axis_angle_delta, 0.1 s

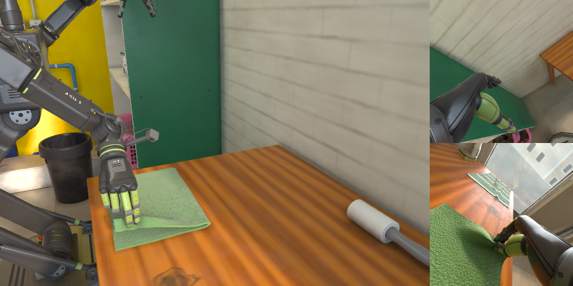R 254 -698 43, 0 -25 -97, 0 -97 25, 0, tips 15 37 126, 25 51 126, 7 53 127, -10 41 58, -22 41 52. L 424 -40 461, 0 0 -100, -100 0 0, 96, tips 15 12 123, 21 -106 124, 4 -106 125, -13 -107 122, -28 -104 102. Camera 192 -1369 469, 34 87 -36, 93 -37 -2

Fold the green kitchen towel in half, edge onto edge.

right position: 0.0 0.0 0.1; rotation: -1.00 -0.02 0.00 8.2; gripper: 0.0; thumb: 0.0 1.4 -0.4; index: -0.2 -0.6 -0.2; middle: -0.1 -0.7 -0.3; ring: -0.1 0.1 -0.1; little: 0.1 -0.1 0.1
left position: 0.0 0.0 0.0
